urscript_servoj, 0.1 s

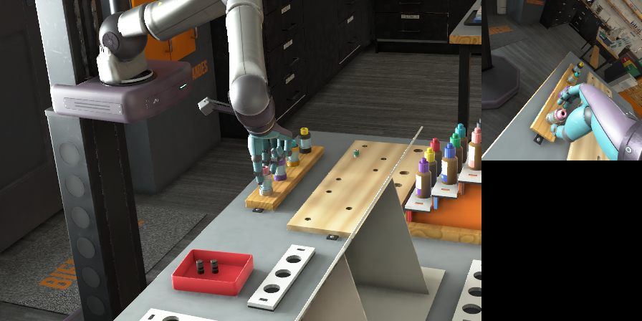R joints -2 70 -58 75 -109 -101 20, 511 -158 67, -3 -2 -100, -16 99 -1, 41, tips 15 19 124, 24 75 125, 6 75 125, -10 40 66, -21 39 60. Torso joints 681. Base. Camera 1266 -1505 733, -48 79 -38, 87 49 -8
servoj([-0.0423, 1.2257, -1.0048, 1.3050, -1.9056, -1.7691, 0.3502])
rq_move(145)
set_thumb([0.015, 0.019, 0.124])
set_index([0.024, 0.075, 0.125])
set_middle([0.006, 0.075, 0.125])
set_ring([-0.010, 0.040, 0.066])
set_little([-0.021, 0.039, 0.060])
set_torso([0.681])
set_base([0.000, 0.000, 0.0000])

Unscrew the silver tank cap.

servoj([-0.0397, 1.2214, -1.0040, 1.3150, -1.8940, -1.7618, 0.3589])
set_thumb([0.015, 0.018, 0.124])
set_middle([0.006, 0.074, 0.125])
set_base([0.000, 0.000, 0.0001])
